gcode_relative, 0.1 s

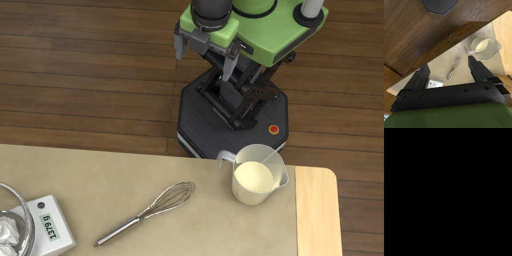R 396 203 343, 7 0 -100, -36 93 -2, 94. Camera 708 534 1002, -27 -32 -91, -76 65 0

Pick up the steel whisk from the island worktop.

G91 G1 X7.9 Y1.3 Z-3.6 A-0.4 B-0.9 C3.7 S94.0
